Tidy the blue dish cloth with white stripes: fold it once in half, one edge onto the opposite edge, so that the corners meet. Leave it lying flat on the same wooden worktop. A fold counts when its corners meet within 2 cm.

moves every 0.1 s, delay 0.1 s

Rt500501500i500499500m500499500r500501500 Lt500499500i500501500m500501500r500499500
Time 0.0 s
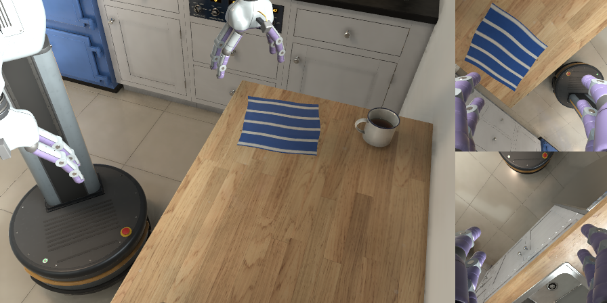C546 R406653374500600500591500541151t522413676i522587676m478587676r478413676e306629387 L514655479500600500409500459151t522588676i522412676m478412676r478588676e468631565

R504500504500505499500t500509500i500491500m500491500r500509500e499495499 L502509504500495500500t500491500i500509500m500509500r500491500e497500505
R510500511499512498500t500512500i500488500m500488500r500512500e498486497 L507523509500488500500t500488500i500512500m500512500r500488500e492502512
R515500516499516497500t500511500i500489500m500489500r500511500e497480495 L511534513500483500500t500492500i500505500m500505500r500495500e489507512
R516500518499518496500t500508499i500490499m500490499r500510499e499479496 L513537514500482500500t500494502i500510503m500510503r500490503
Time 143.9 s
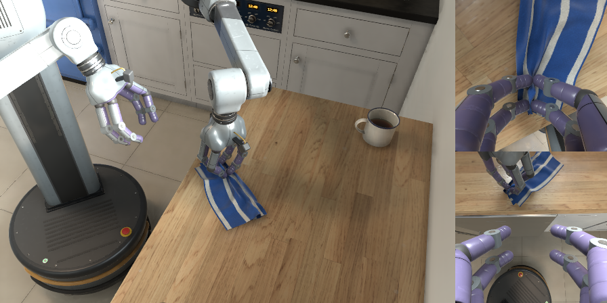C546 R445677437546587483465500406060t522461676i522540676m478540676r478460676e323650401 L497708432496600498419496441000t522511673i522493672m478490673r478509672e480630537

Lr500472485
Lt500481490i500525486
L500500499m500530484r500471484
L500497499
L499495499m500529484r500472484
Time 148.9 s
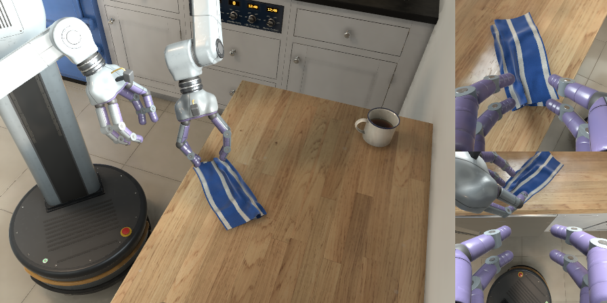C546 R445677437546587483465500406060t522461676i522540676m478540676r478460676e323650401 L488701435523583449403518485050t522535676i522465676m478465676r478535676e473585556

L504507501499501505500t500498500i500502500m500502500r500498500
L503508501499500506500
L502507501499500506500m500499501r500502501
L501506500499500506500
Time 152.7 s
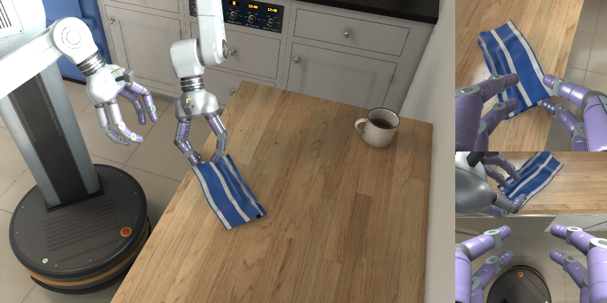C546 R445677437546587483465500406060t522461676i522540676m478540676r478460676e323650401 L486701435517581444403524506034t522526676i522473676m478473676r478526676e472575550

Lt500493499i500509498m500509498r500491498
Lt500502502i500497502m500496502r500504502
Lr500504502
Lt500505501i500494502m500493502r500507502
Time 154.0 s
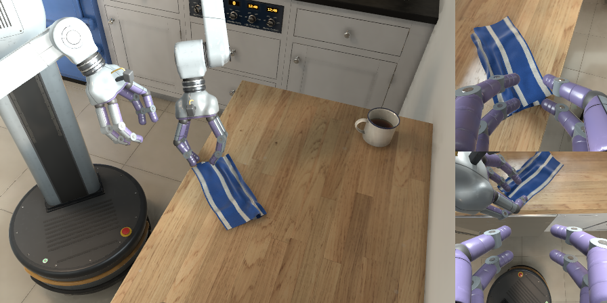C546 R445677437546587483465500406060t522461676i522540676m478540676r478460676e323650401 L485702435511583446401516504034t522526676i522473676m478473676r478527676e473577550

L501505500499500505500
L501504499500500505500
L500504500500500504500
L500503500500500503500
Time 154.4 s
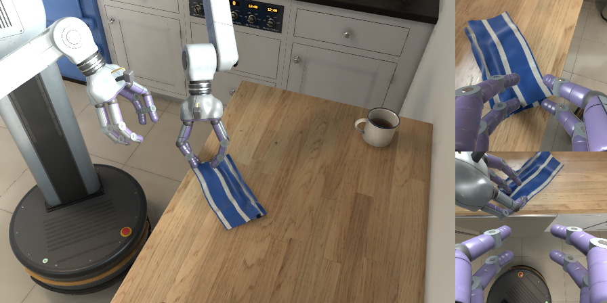C546 R445677437546587483465500406060t522461676i522540676m478540676r478460676e323651401 L485704435505584446400508504034t522526676i522473676m478473676r478527676e474583554

L501503500500500502500t500502500i500498500m500498500r500503501
L501502500500499501500
L502502501500497501500t500502500m500498500r500505501
L502502501500496500500t500503500i500497500m500497500r500507501
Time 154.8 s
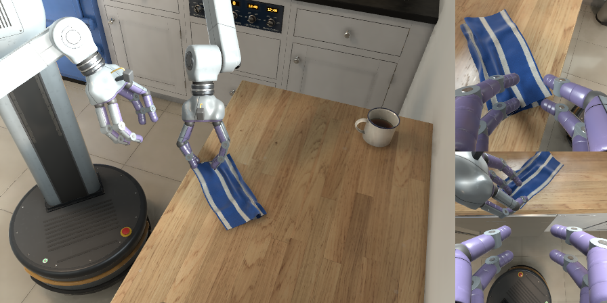C546 R445677437546587483465500406060t522461676i522540676m478540676r478460676e323651401 L486705435502584446400504503036t522528676i522472676m478472676r478526675e474586555

L503502501500496500500t500502500i500498500
L503502501500496500500t500504500i500496500m500496500r500509501
L503502502500497500500t500502500i500498500m500498500
L502502502500497500500t500504500i500496500m500495500r500511501
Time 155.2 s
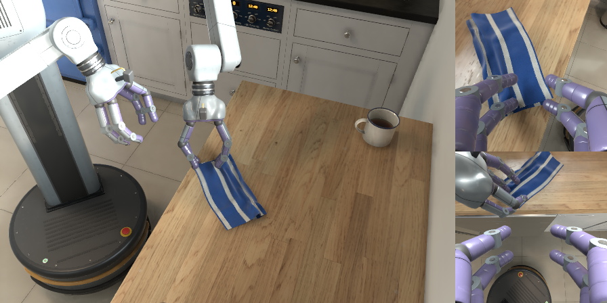C546 R445677437546587483465500406060t522461676i522540676m478540676r478460676e323651401 L487705435504584446400503497042t522531676i522469676m478470676r478530675e474584554

L502502501500497500500t500503500r500510501
L501502501i500497500r500510501
L500502501500499499500
L499502501
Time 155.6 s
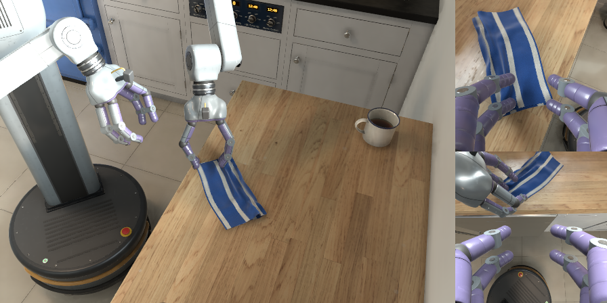C546 R445677437546587483465500406060t522461676i522540676m478540676r478460676e323651401 L488705435506584446400503494050t522535676i522466676m478465676r478536675e474583554

hold
Lt500502500i500498500m500498500r500508502
L500502501500499500500
L501502501t500502500i500498500m500498500r500509502
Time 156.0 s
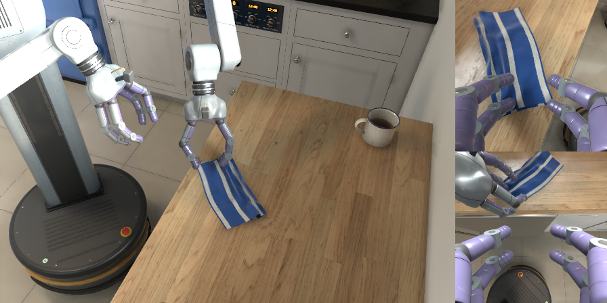C546 R445677437546587483465500406060t522461676i522540676m478540676r478460676e323651401 L488705435507584446400503493052t522536676i522464676m478464676r478537675e474583553

L501502501500498500500t500503500i500497500m500497500r500510502
L501502501
L502503501500499500500t500504500i500496500m500496500r500512501
L502503501500498500500
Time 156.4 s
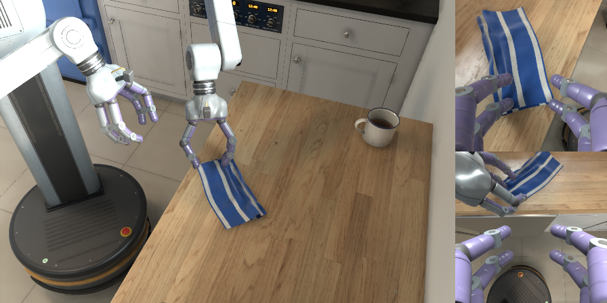C546 R445677437546587483465500406060t522461676i522540676m478540676r478460676e323651401 L489704436507584446400503491058t522539676i522461676m478461676r478540676e473582553

hold
hold
hold
L500503501500500501500t500501500i500499500m500499500r500508501
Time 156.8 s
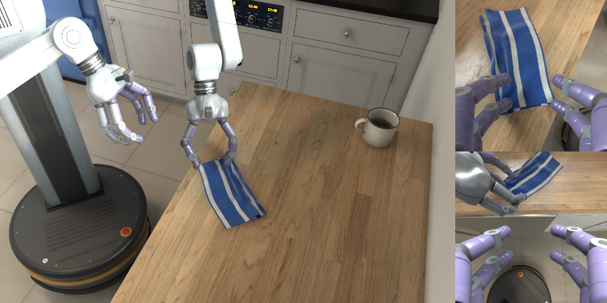C546 R445677437546587483465500406060t522461676i522540676m478540676r478460676e323651401 L490704436508584446401502489062t522541676i522459676m478459676r478543676e473582553

L501503501500500503500
L501503501500500504500m500499500r500507500
L501503501499500505500r500503500
L501503501499500506500m500498500r500495499
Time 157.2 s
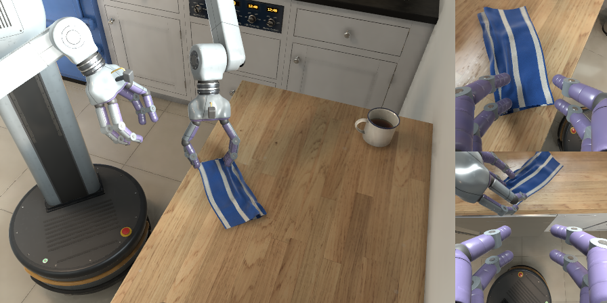C546 R445677437546587483465500406060t522461676i522540676m478540676r478460676e323651401 L490705436503584446401497490064t522542676i522459676m478459676r478550677e473585555

L501502501500500507500r500492500
L501501501500499509500
L501499501499499509500m500498501r500496500
L500495501499500503500
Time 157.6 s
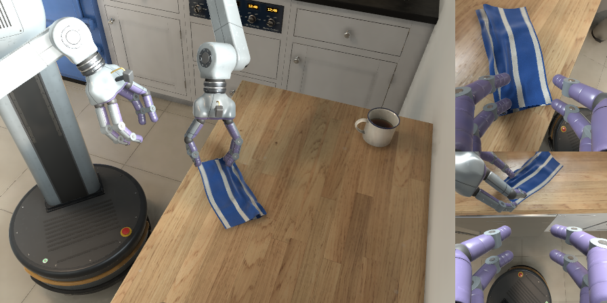C546 R445677437546587483465500406060t522461676i522540676m478540676r478460676e323651401 L491704436495583445401487489064t522542676i522459676m478458675r478543676e473589558

L498490501500500497500m500498501
L497483500501500493500
L498480498502499492500t500498500i500502500m500503500r500497500
L503485490506497496500t500496499i500506499m500506499r500494499e503488487
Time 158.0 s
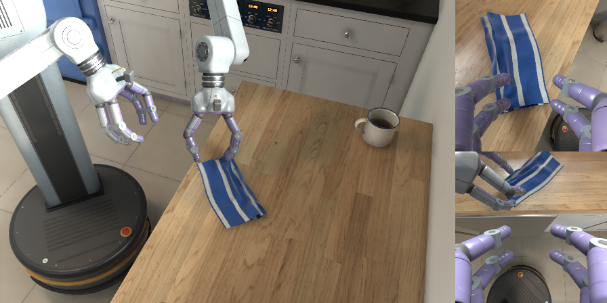C546 R445677437546587483465499406060t522461676i522540676m478540676r478460676e323651401 L490698436500584445401493489064t522542676i522459676m478457676r478543676e472585559

L510493482510494501500t500498500i500502500m500503500r500497500e512509481
L514498479511491502500e516529482
L515498479511491502500r500501500e516544487
L514496482511492501500e514557489
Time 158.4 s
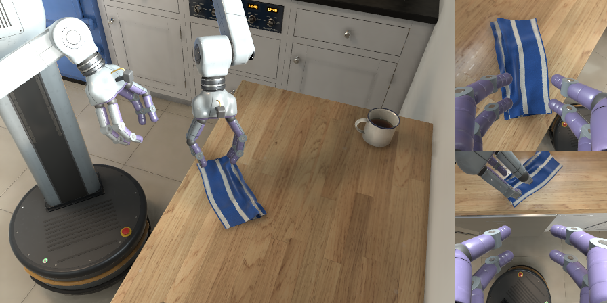C546 R445677437546587483465500406060t522461676i522540676m478540676r478460676e323650401 L495696429504590457402495479059t522540676i522461676m478460676r478539676e475587552

L512496485510493500500
L511497487508493500500e505568487
L512498486508493501500e502563478
L512498483510492501500e500560467
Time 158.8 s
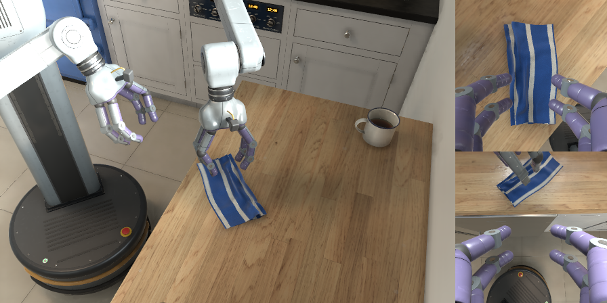C546 R445676437546587483465499406060t522461676i522540676m478540676r478460676e323651401 L501694423507595471406496467059t522540676i522461676m478460676r478539676e480614547

L511497480511492501500e498553457
L507498483509494500500e498535463
L501498491e499514481
L498498498501500499500
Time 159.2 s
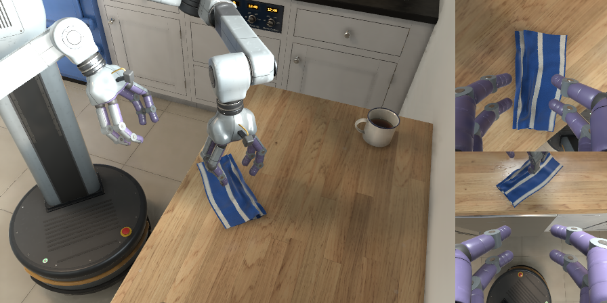C546 R445677437546587483465500406060t522461676i522540676m478540676r478460676e323650401 L505694417507599484409499458059t522540676i522461676m478460676r478539676e479635532

L499498501
hold
hold
L500500498
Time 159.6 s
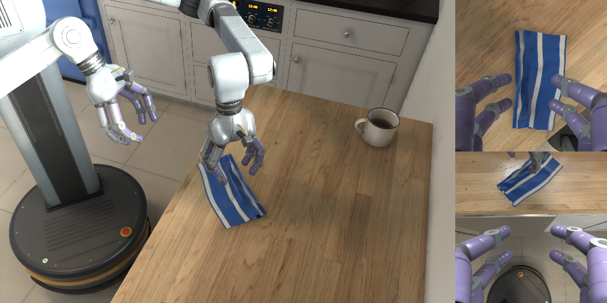C546 R445677437546587483465499406060t522461676i522540676m478540676r478460676e323650401 L505694417507598484409500458059t522540676i522461676m478460676r478539676e479636531

L500500499
L499500500
hold
L500500500
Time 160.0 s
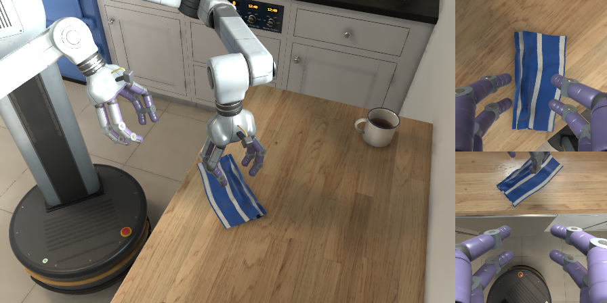C546 R445677437546587483465500406060t522461676i522540676m478540676r478460676e323650401 L505694417507598484409500458059t522540676i522461676m478460676r478539676e479636531

hold
L500500497500500501500
L501503486502500503500
L501506474504501506500
L501508467505502508500
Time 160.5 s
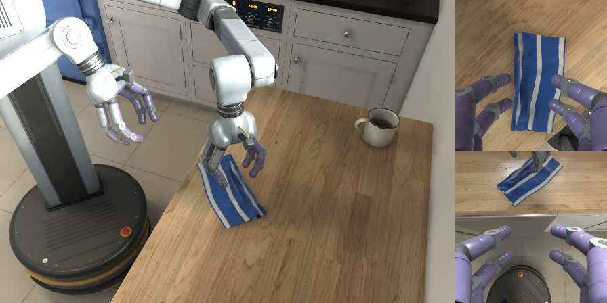C546 R445676437546587483465499406060t522461676i522540676m478540676r478460676e323650401 L505694415505599485409499458059t522540676i522461676m478460676r478539676e479638527

L501508466505501508500
L501507466505501507500
L500507470504501506500
L501509483502501503500
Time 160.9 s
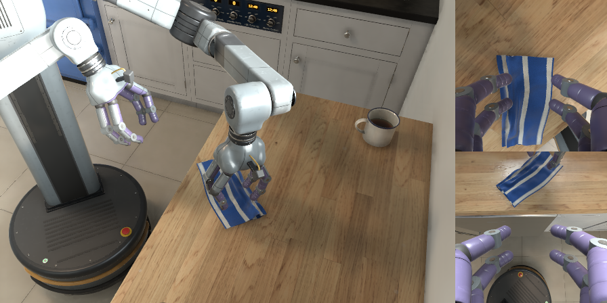C546 R445677437546587483465499406060t522461676i522540676m478540676r478460676e323650401 L506698400492599493409490459059t522540676i522461676m478460676r478539676e476644504

L502512496
L504511502
L505508503
L505507502
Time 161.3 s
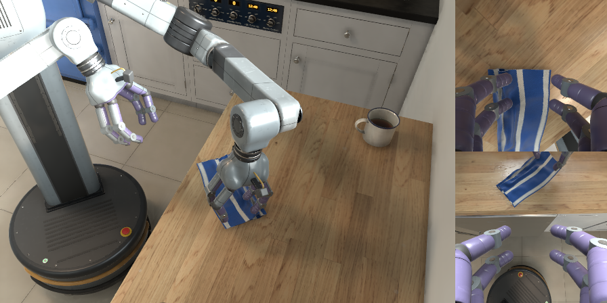C546 R445677437546587483465500406060t522461676i522540676m478540676r478460676e323650401 L506702396489599495409488460059t522540676i522461676m478460676r478539676e474644497

L504507502500500500500
L504506502
L504505502
L503504501
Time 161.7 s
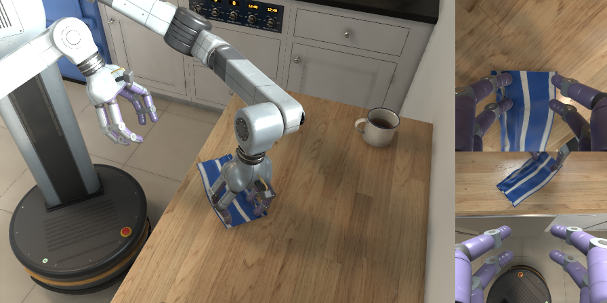C546 R445677437546587483465500406060t522461676i522540676m478540676r478460676e323650401 L508705397489599495409488460059t522540676i522461676m478460676r478539676e474644497

L501503501
Li500499500
L500502500i500498500
hold
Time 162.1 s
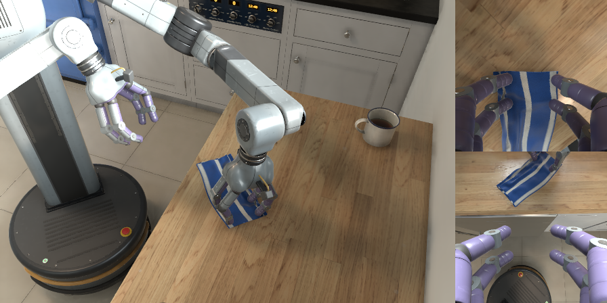C546 R445677437546587483465500406060t522461676i522540676m478540676r478460676e323650401 L509706397489599495409488460059t522540676i522462676m478460676r478539676e474645498

hold
L500495500
L500486500i500497501
L499474500i500499500
L496465501500499500500
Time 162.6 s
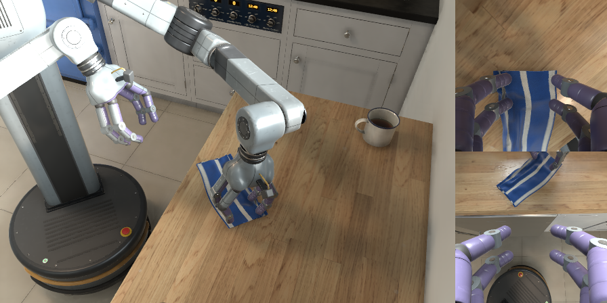C546 R445677437546587483465500406060t522461676i522540676m478540676r478460676e323651401 L509704397489599495409488460060t522540676i522460676m478460676r478539676e474644498

L487461508499496497500i500501500
L475463517498493494500e512489536
L469467526498491493500e511489545
L468471532498491494500e509487544
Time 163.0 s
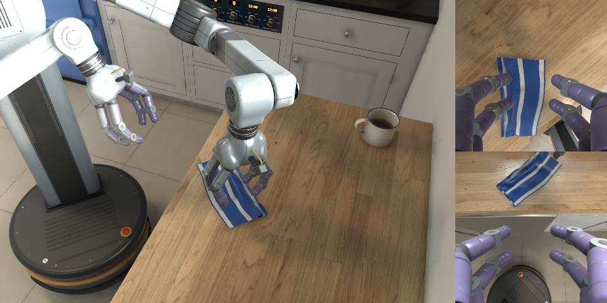C546 R445677437546587483465500406060t522461676i522540676m478540676r478460676e323651401 L504688400495600493411492455060t522540676i522460676m478460676r478539676e478640506

L468478533499492495500e506487540
L468486531501493496500e504486534
L477493521501495498500
L491497508501498500500
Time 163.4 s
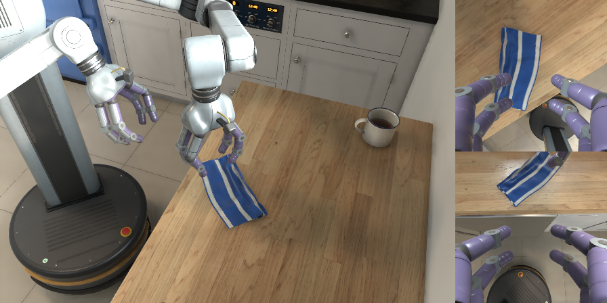C546 R445676437546587483465500406060t522461676i522540676m478540676r478460676e323650401 L490678414506599490417499444060t522540676i522460676m478460676r478539676e481633524

L499500501
hold
hold
hold
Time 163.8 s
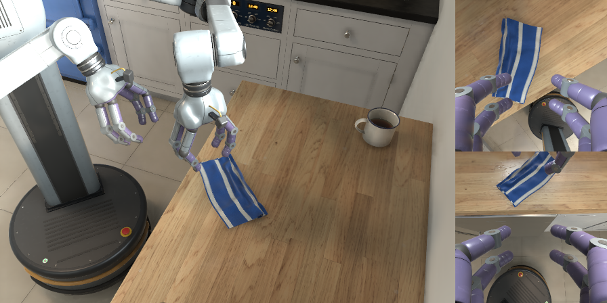C546 R445677437546587483465500406060t522461676i522540676m478540676r478460676e323650401 L488678416506599491418500443060t522540676i522460676m478460676r478539676e481632526

hold
L500498501
hold
hold
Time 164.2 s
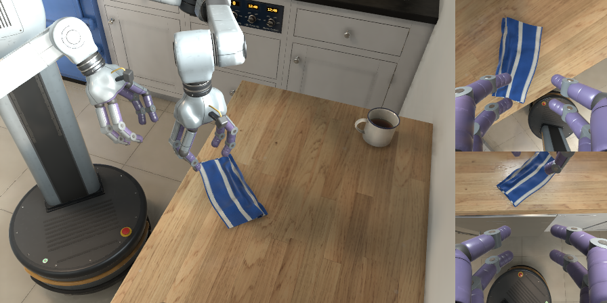C546 R445677437546587483465500406060t522461676i522540676m478540676r478460676e323650401 L488677417506599491418500443060t522540676i522460676m478460676r478539676e481632526

hold
hold
hold
hold
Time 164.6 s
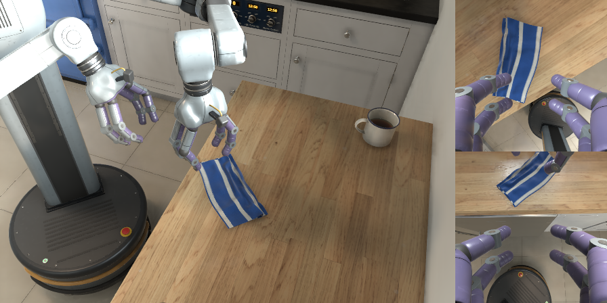C546 R445677437546587483465500406060t522461676i522540676m478540676r478460676e323650401 L488677417506599491418500443060t522540676i522460676m478460676r478539676e481632526

hold
hold
hold
hold
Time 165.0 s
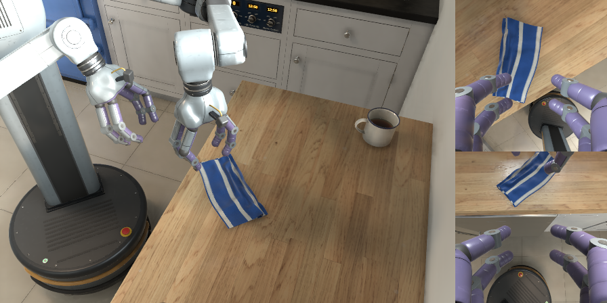C546 R445677437546587483465500406060t522461676i522540676m478540676r478460676e323650401 L488677417506599491418500443060t522540676i522460676m478460676r478539676e481632526

hold
hold
hold
hold
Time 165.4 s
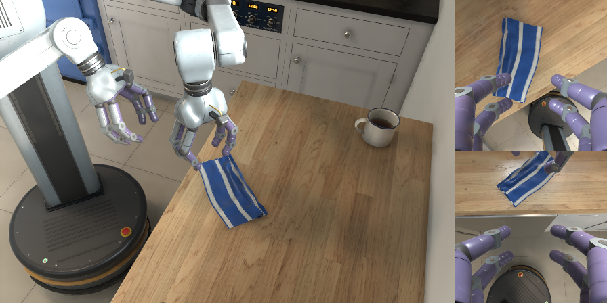C546 R445677437546587483465500406060t522461676i522540676m478540676r478460676e323650401 L488677417506599491418500443060t522540676i522460676m478460676r478539676e481632526

done
